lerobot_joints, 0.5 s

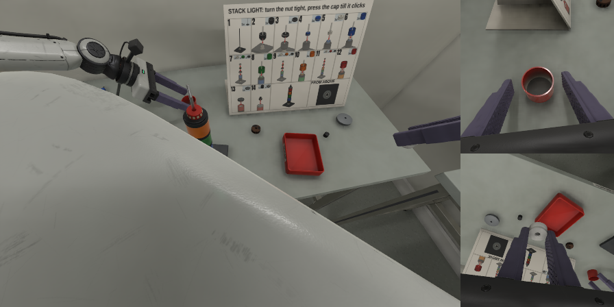R joints 71 41 -45 115 -95 100 9, 457 -119 221, 24 36 -90, -84 54 0, 26. L joints 68 103 -95 108 132 -31 -64, 415 430 41, 56 -43 -71, -61 -80 0, 75. Torso joints 321. Base. Head 35 60. Camera 125 38 473, 41 29 -87, 57 -82 0
{"right_j1.pos": 71.4, "right_j2.pos": 40.8, "right_j3.pos": -45.0, "right_j4.pos": 114.6, "right_j5.pos": -95.1, "right_j6.pos": 99.8, "right_j7.pos": 8.8, "right_grip.pos": 21, "left_j1.pos": 67.6, "left_j2.pos": 102.9, "left_j3.pos": -94.9, "left_j4.pos": 108.2, "left_j5.pos": 131.6, "left_j6.pos": -30.8, "left_j7.pos": -64.4, "left_grip.pos": 59, "t1.pos": 321.1, "forward.pos": 0.0, "left.pos": 0.0, "turn_left.pos": 0.0, "pan.pos": 35.1, "tilt.pos": 60.1}

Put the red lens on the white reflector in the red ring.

{"right_j1.pos": 78.5, "right_j2.pos": 42.9, "right_j3.pos": -46.9, "right_j4.pos": 114.3, "right_j5.pos": -85.5, "right_j6.pos": 99.9, "right_j7.pos": 5.6, "right_grip.pos": 17, "left_j1.pos": 67.4, "left_j2.pos": 100.0, "left_j3.pos": -97.2, "left_j4.pos": 106.5, "left_j5.pos": 133.0, "left_j6.pos": -28.5, "left_j7.pos": -66.8, "left_grip.pos": 59, "t1.pos": 323.0, "forward.pos": 0.0, "left.pos": 0.0, "turn_left.pos": 0.0, "pan.pos": 35.0, "tilt.pos": 60.1}
